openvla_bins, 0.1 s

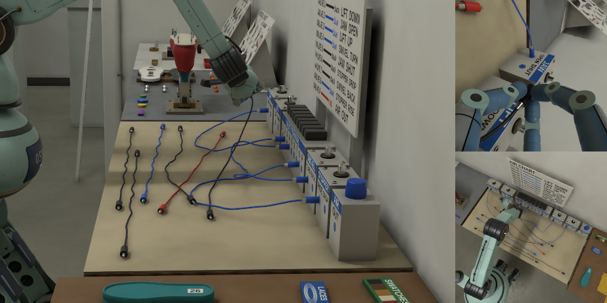R 53 -165 2085, 21 19 96, 46 -89 7, 9, tips 0 -14 147, 8 4 144, -11 8 146. Base. Camera 1344, 2 -96 -28

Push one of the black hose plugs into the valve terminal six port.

141 130 128 129 132 120 0 128 128 128 128 128 128 128 128 128 128 128 128
